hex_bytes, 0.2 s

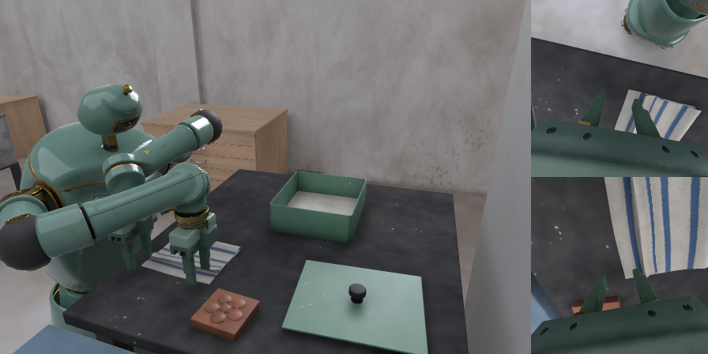R -164 509 709, -1 100 0, 38 0 92, 46. L -311 509 768, 0 100 -1, 38 1 92, 46. Base. Camera 546, -1 38 92, 100 3 0

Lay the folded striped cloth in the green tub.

7FD8EF7CE7E77EE7F19897ED8F37CE80080080094C800800800
